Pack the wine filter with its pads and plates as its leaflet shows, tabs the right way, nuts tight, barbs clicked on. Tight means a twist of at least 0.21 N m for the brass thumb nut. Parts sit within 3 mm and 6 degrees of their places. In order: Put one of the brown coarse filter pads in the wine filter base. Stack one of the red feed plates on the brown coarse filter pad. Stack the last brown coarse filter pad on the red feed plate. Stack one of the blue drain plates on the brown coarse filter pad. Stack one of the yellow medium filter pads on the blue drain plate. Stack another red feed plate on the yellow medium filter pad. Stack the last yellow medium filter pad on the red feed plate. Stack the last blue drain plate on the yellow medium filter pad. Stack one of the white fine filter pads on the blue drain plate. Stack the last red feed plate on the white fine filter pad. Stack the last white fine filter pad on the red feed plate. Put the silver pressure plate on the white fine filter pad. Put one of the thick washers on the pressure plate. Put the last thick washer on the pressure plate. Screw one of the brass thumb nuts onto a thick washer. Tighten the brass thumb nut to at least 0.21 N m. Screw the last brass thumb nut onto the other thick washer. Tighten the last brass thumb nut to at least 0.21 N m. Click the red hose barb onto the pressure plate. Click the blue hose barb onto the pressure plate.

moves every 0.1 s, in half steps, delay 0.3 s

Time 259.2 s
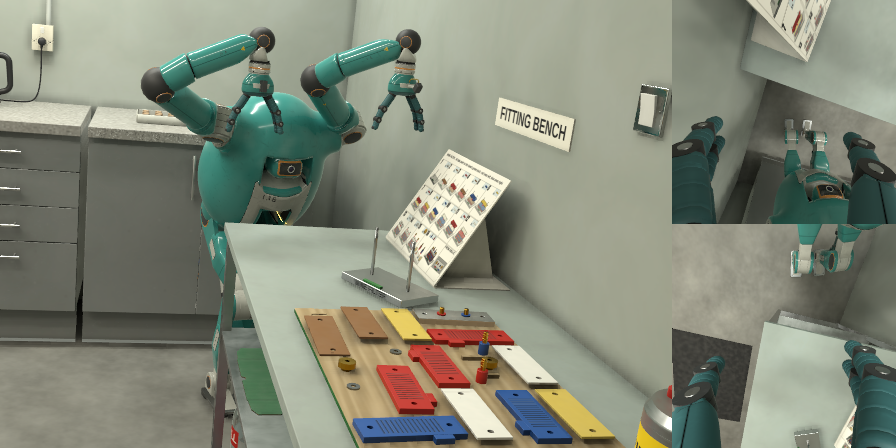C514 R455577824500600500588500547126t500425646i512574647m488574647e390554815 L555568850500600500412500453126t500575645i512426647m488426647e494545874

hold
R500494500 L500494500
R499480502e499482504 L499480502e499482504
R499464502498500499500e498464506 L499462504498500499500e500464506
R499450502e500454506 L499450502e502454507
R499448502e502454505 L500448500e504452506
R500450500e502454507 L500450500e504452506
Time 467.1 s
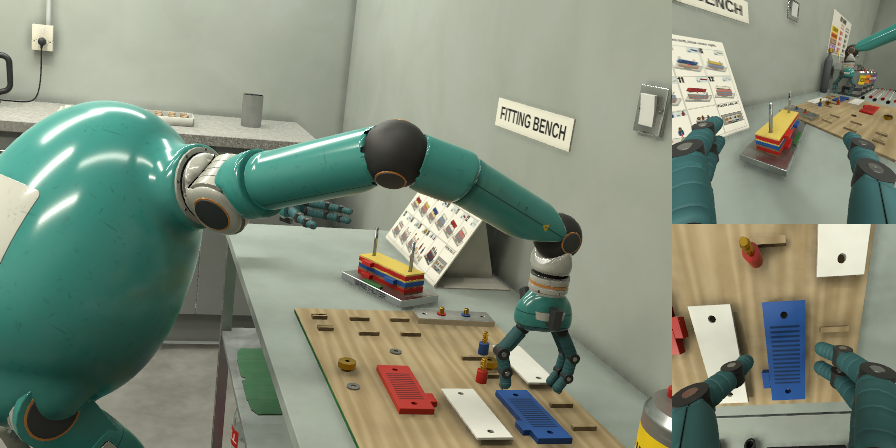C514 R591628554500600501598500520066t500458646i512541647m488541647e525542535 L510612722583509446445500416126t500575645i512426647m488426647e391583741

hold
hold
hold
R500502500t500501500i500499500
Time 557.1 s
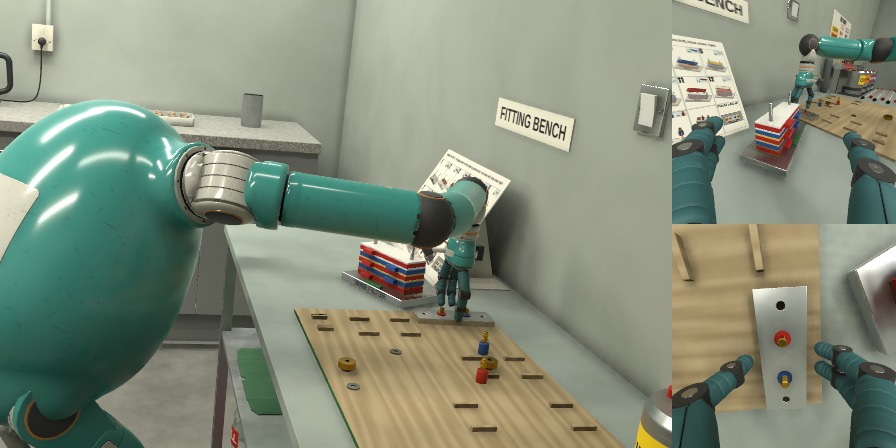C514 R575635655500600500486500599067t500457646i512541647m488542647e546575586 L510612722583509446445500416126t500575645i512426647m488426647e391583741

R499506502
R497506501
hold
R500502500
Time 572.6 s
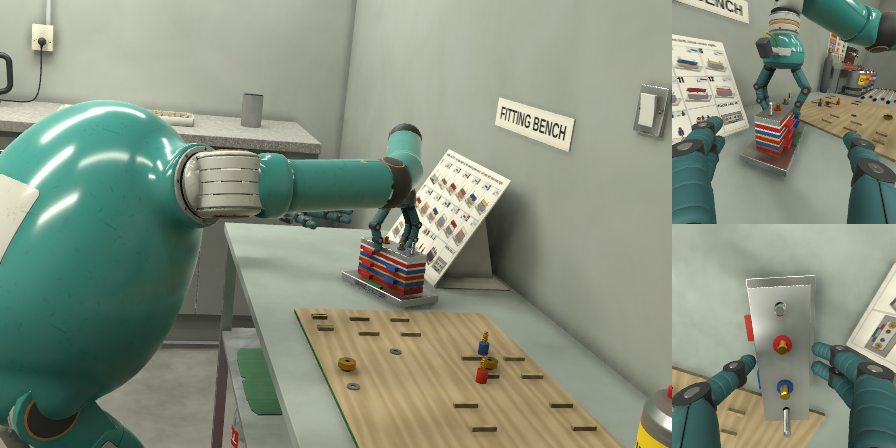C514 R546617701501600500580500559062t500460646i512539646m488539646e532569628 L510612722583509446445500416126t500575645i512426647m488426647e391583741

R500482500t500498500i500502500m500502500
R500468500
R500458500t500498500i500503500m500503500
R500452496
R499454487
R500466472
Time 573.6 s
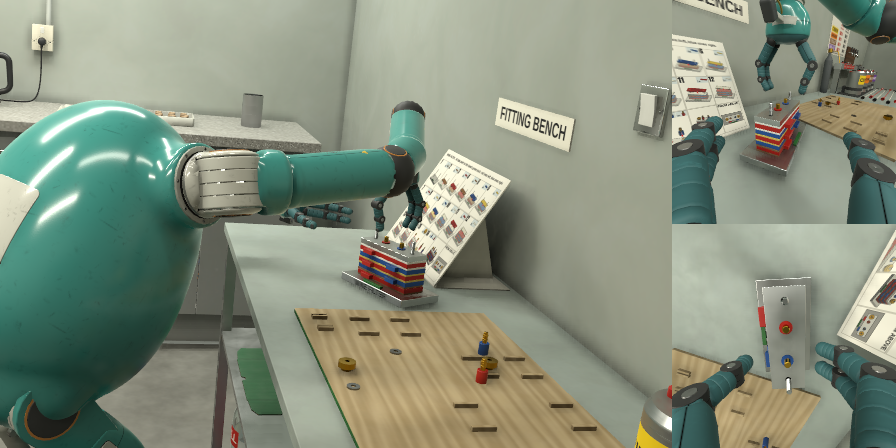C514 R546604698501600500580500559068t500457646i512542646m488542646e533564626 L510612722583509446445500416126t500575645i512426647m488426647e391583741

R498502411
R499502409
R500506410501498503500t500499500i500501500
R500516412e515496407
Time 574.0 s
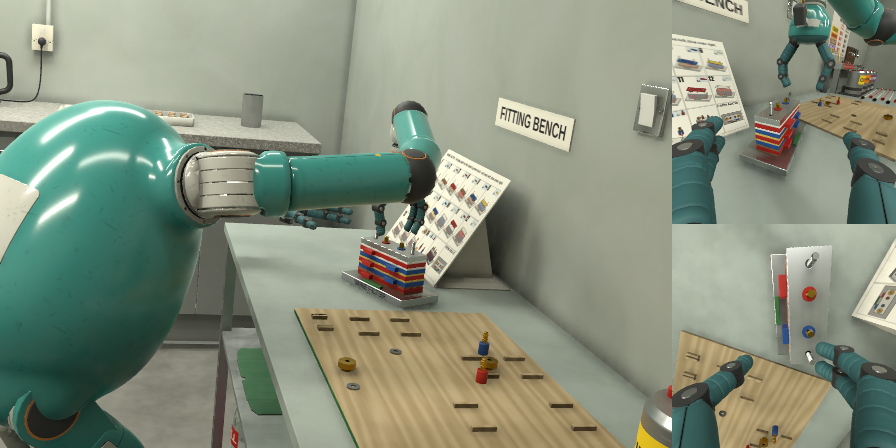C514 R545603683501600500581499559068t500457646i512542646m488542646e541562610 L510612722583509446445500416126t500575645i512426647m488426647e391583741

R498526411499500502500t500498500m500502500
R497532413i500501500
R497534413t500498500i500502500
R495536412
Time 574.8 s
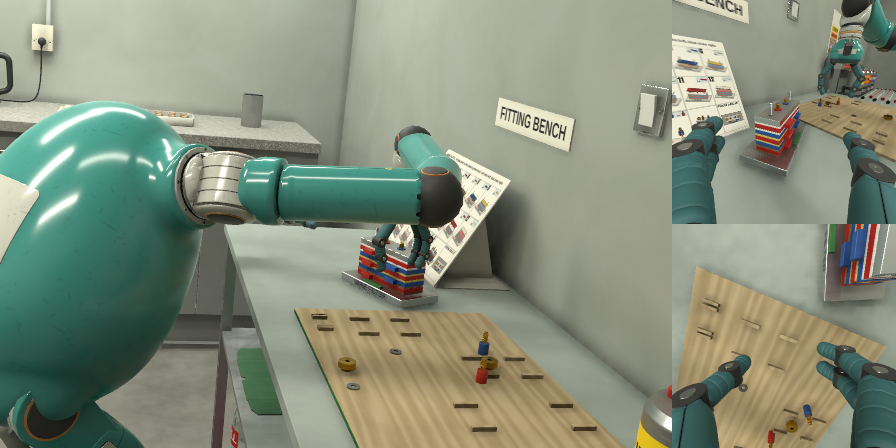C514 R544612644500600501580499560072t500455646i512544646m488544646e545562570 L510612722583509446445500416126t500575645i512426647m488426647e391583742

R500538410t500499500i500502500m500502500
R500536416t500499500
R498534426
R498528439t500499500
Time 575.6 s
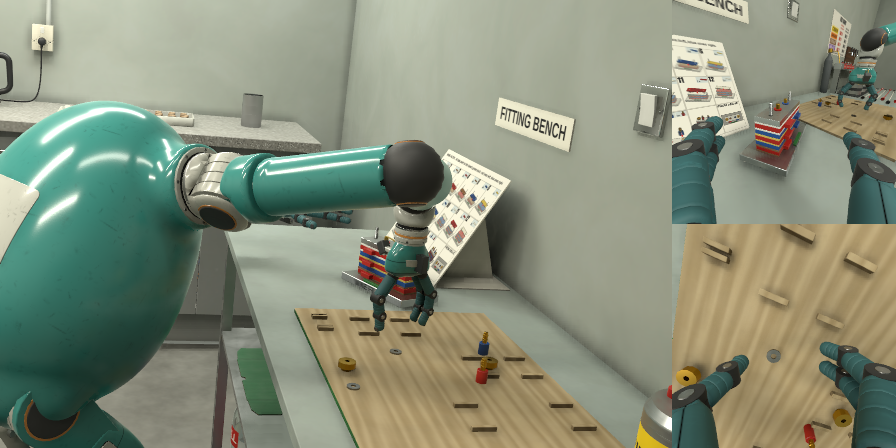C514 R544629610500600501580499560077t500452646i512547646m488547646e531548539 L510612722583509446445500416126t500575645i512426647m488426647e391583741

hold
hold
hold
Rt500498501i500502501m500502501
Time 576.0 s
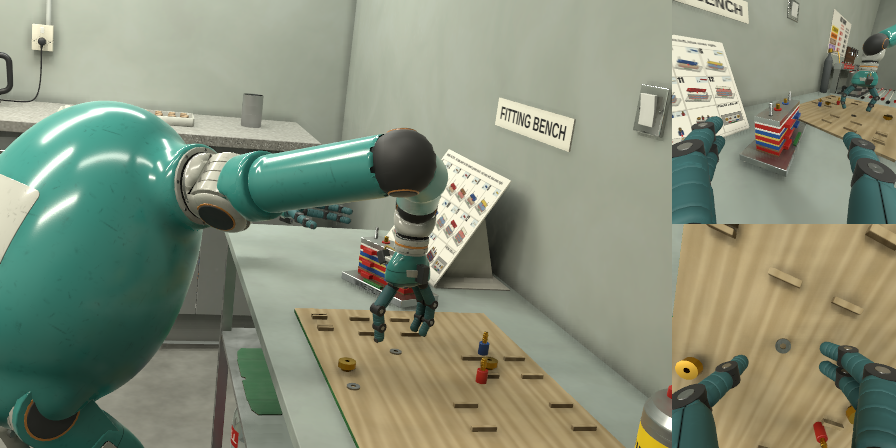C514 R544631605500600500580500560078t500452646i512547646m488547646e528544537 L510612722583509446445500416126t500575645i512426647m488426647e391583741

Rt500492502i500509502m500508502
Rt500483502i500513502m500513502
Rt500479500i500521500m500521500
Rt500484498i500514499m500515499
Rt500491498i500512498m500512498
Rt500494499
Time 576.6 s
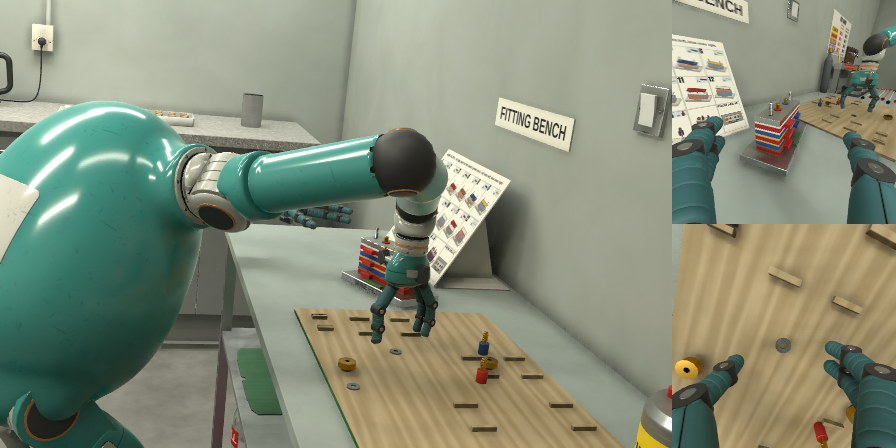C514 R544631604500600500580500560095t500443648i512555648m488555648e528544537 L510612722583509446445500416126t500575645i512426647m488426647e391583741

Rt500497499
hold
Rt500505500i500495500m500495500
R500502500t500505500
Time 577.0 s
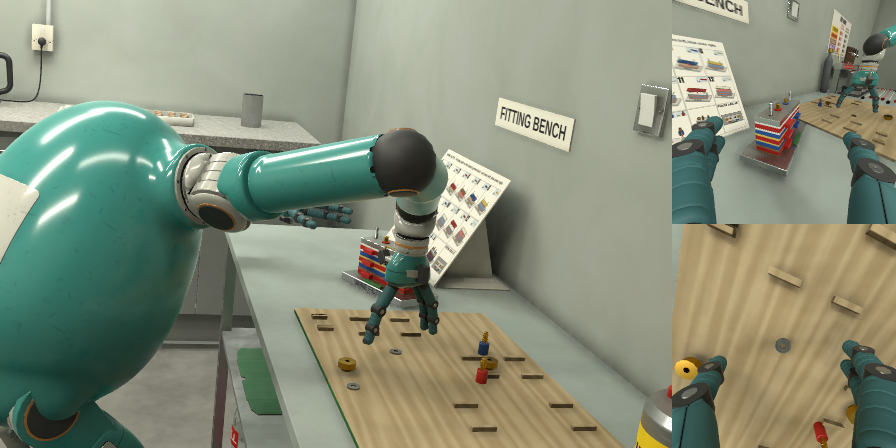C514 R544631605500600500580500560126t500426646i512573647m488572647e528544537 L510612722583509446445500416126t500575645i512426647m488426647e391583741

R500504500t500512500i500488500m500488500
R497506501t500511500i500489500m500489500
R497506501t500509500i500489500m500489500
R499508502t500506500i500489500m500489500
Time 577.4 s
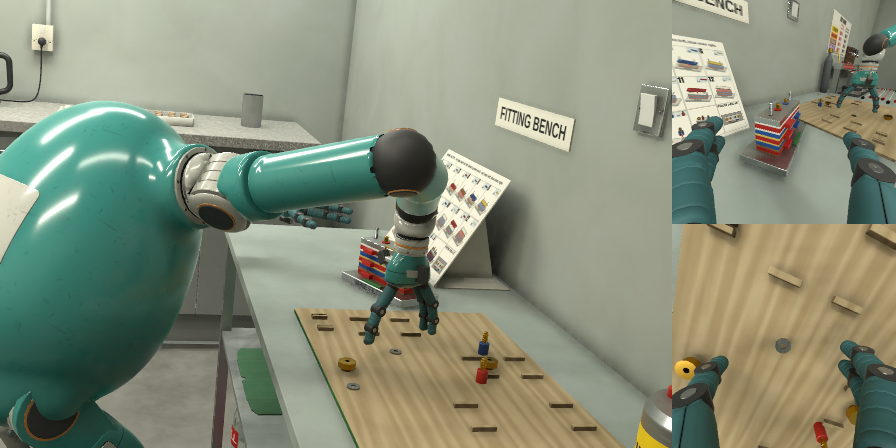C514 R544631605500600500580500560121t500430646i512568647m488568647e528544537 L510612722583509446445500416126t500575645i512426647m488426647e391583741

R499508502t500505500i500489500m500489500
R499510502t500506500i500489500m500489500
R497510501t500507499i500489495m500489495
R498510499t500508499i500489490m500489490
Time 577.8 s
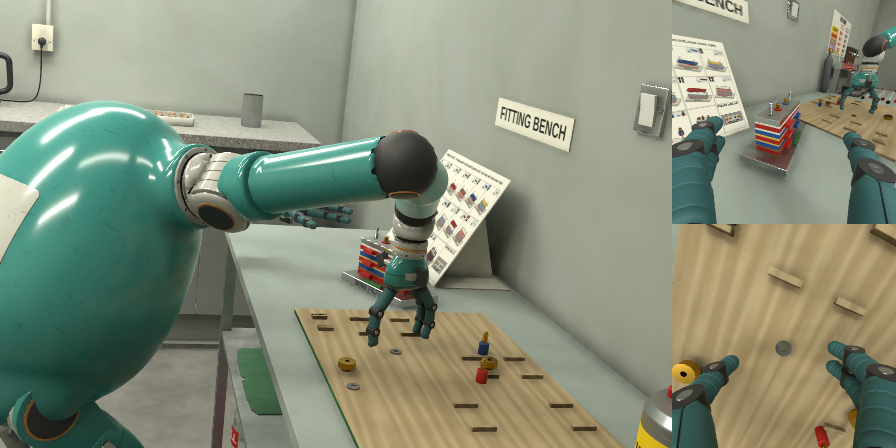C514 R543633605500600500580500560094t500442646i512553647m488553647e528545537 L510612722583509446445500416126t500575645i512426647m488426647e391583741

R498508499t500509499i500487485m500487485
R499506502t500509495i500489488m500489488
R499504502t500509492i500489493m500490493
Rt500509489i500497498m500497498
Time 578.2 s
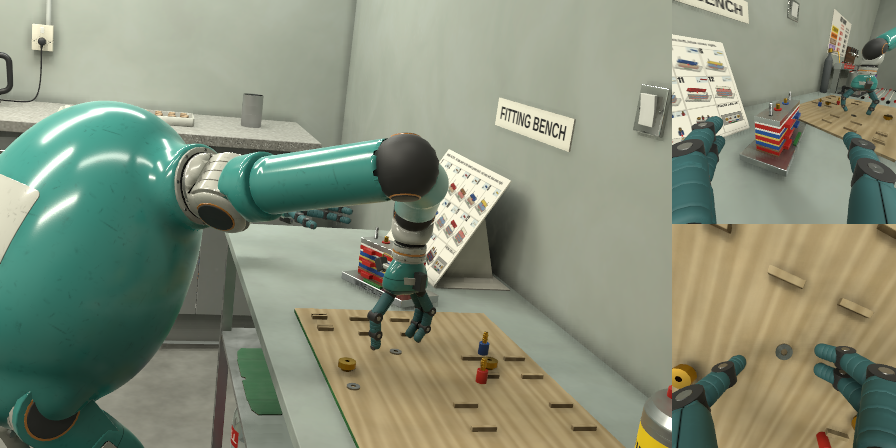C514 R543635605500600500580500560070t500450645i512538640m488538640e529546538 L510612722583509446445500416126t500575645i512426647m488426647e391583741

Rt500512489i500496500m500496500
Rt500510492m500497500
Rt500508496
Rt500500502m500499500
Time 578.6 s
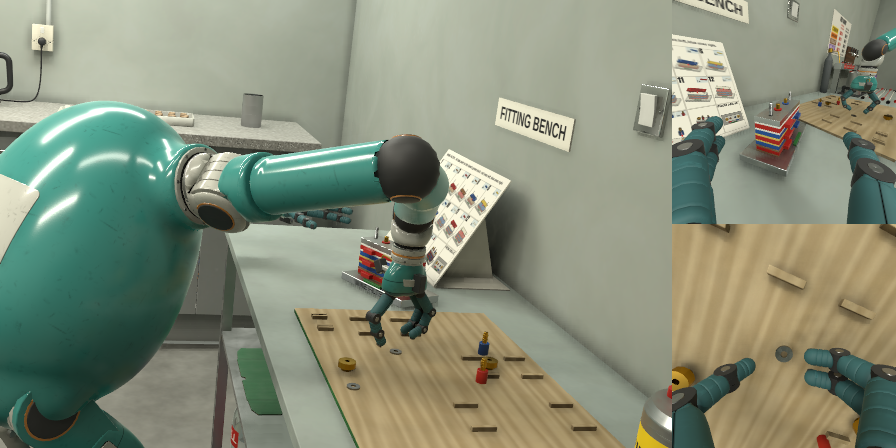C514 R543635605500600500580500560047t500463636i512527631m488528631e529547538 L510612722583509446445500416126t500575645i512426647m488426647e391583741

Rt500496503i500497499m500497499
Rt500501499i500499500m500499500
Rt500505498
Rt500505498m500501500
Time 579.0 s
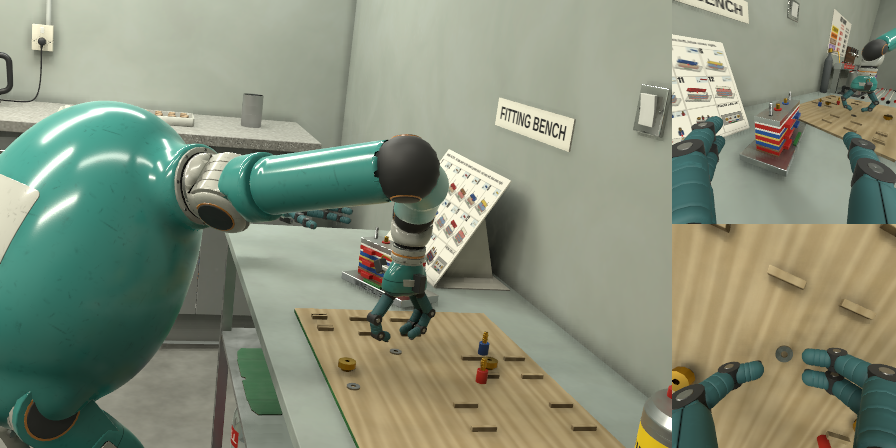C514 R543635605500600500580500560037t500471631i512525631m488525631e529547538 L510612722583509446445500416126t500575645i512426647m488426647e391583741

hold
R500504500t500501499i500499500m500499500
R500508500498500499500t500503498i500497499m500497499
R500510500t500500499i500499500m500499500
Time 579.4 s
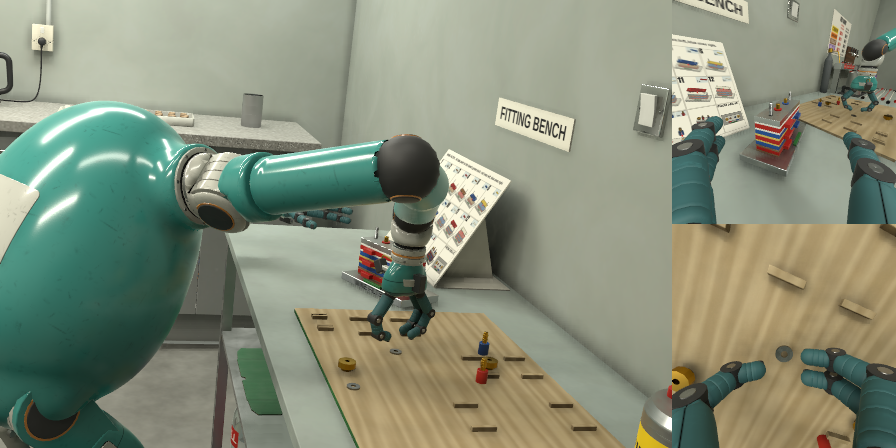C514 R543635605500600500580500560033t500474630i512524631m488524630e529547538 L510612722583509446445500416126t500575645i512426647m488426647e391583741

R502510501t500503499i500497499m500498499
R503512499t500500501i500499500m500499500
R501512498t500503500i500497499m500498500
R500510500t500500501i500501501m500501501
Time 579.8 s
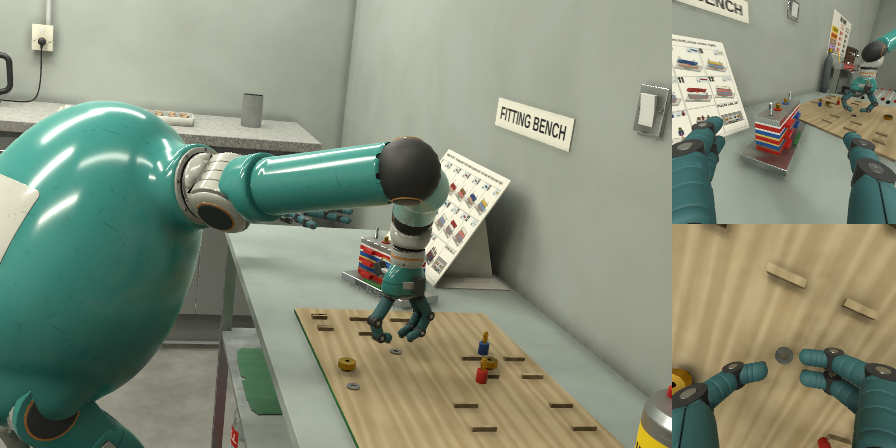C514 R543637605500600500580500560030t500475628i512522630m488523630e530547538 L510612722583509446445500416126t500575645i512426647m488426647e391583741

R502508501m500501501
R502508501
R500508500i500501500
R500506500
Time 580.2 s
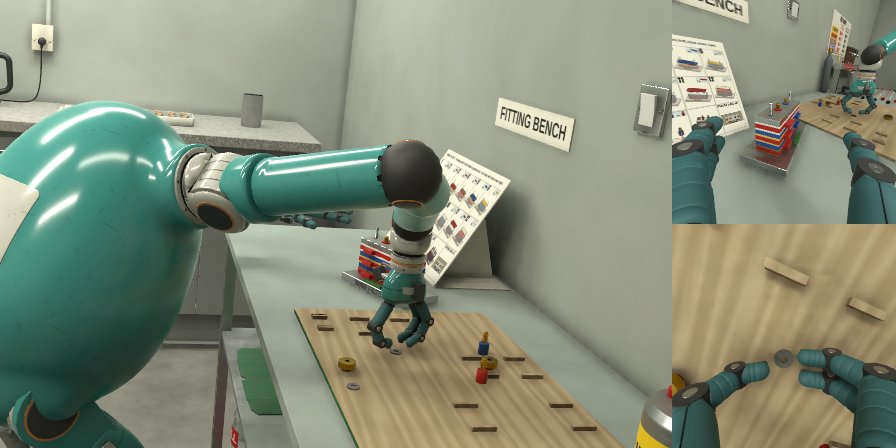C514 R543639605500600500580500560027t500477629i512521630m488522630e531549539 L510612722583509446445500416126t500575645i512426647m488426647e391583741

R500504500
hold
hold
hold
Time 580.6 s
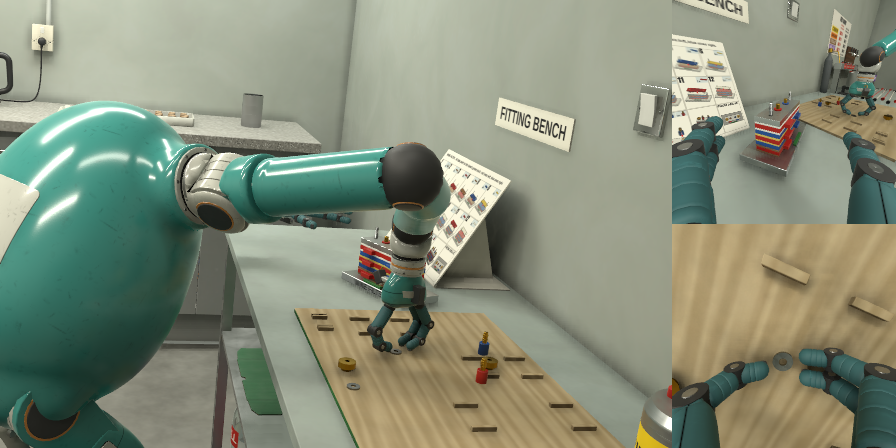C514 R543641605500600500580500560028t500477629i512522631m488522631e531549539 L510612722583509446445500416126t500575645i512426647m488426647e391583741

hold
R499502502
hold
R500504500
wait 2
R500502500
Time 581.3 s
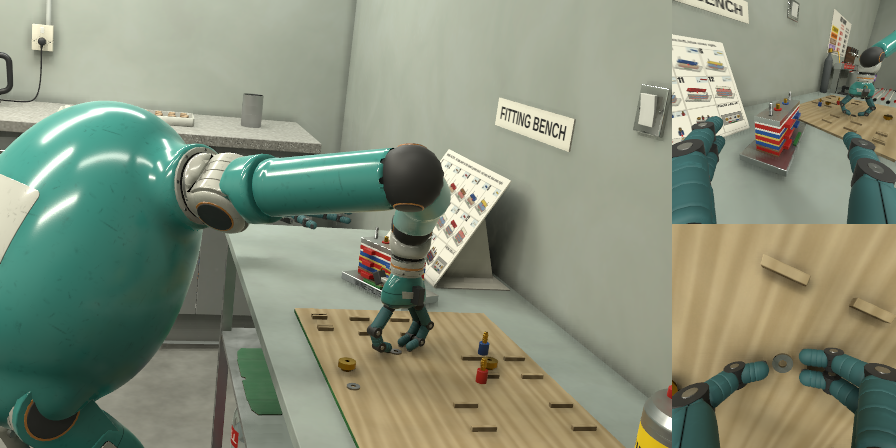C514 R543641605500600500580500560028t500477629i512522631m488522631e531550539 L510612722583509446445500416126t500575645i512426647m488426647e391583741

hold
R500502500
hold
hold
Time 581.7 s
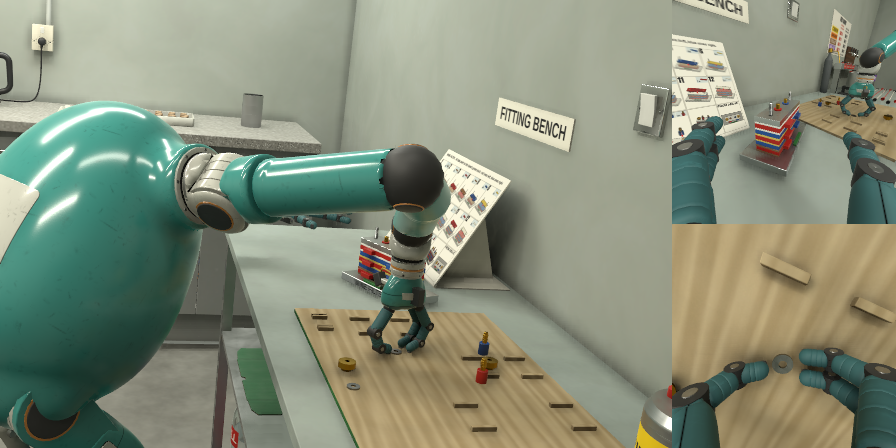C514 R543642605500600500580500560028t500477629i512522631m488522631e532550539 L510612722583509446445500416126t500575645i512426647m488426647e391583741

hold
R500502500
hold
R500502500
R500504500
hold
R500502500
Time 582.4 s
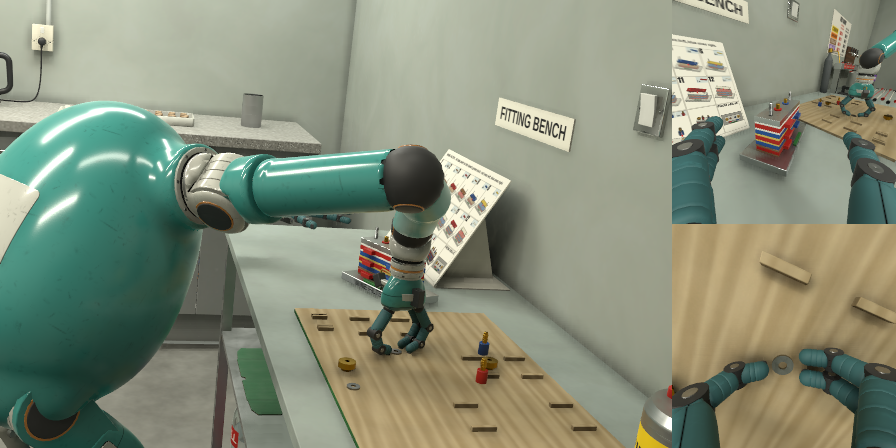C514 R543642605501600500580500560028t500477629i512522630m488522630e532550540 L510612722583509446445500416126t500575645i512426647m488426647e391583741

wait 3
Rt500505500i500495500m500495500
hold
Rm500495500
Rt500503500i500495500m500495500
Rm500495500
Rt500503500i500496500m500495500
R500502500t500503500i500496500m500495500
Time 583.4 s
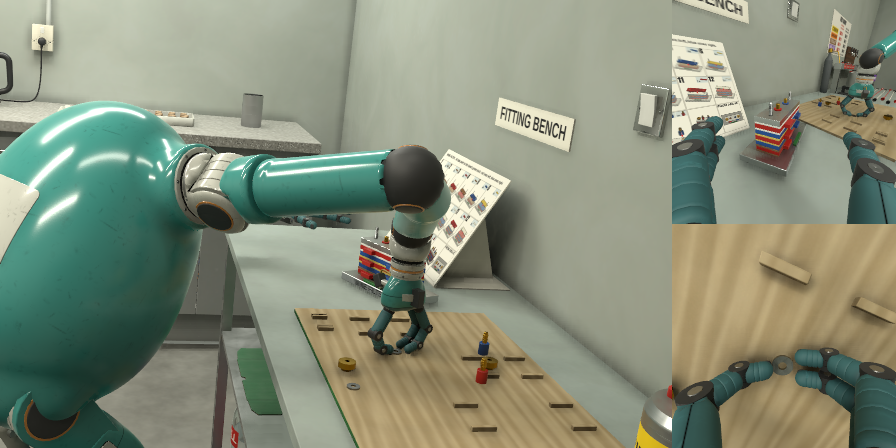C514 R543642605500600500580500560020t500481629i512518630m488518630e532550540 L510612722583509446445500416126t500575645i512426647m488426647e391583741

Rt500501500i500496500m500498500
Rt500499500i500500501m500499500
Rt500502499i500499499m500498499
Ri500498499
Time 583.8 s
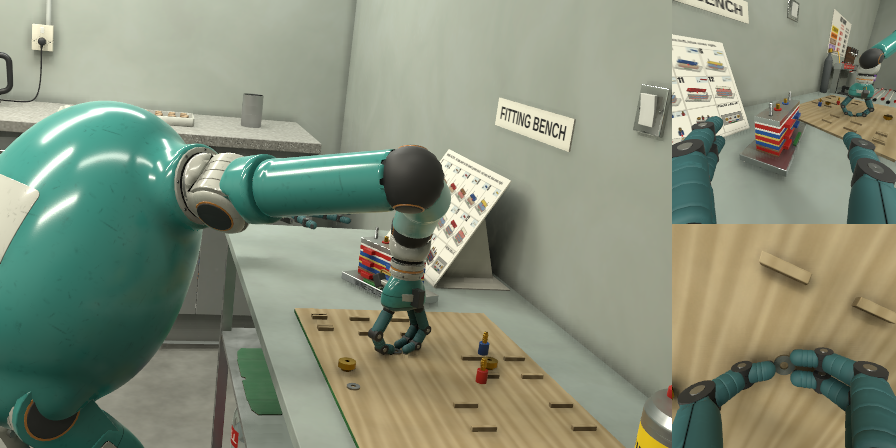C514 R543642605500600500580500560013t500483629i512514630m488513631e532550540 L510612722583509446445500416126t500575645i512426647m488426647e391583741

R500500500t500504499m500497499
R500498500
R500494500i500497499
R500490500
R500486500
R500482500
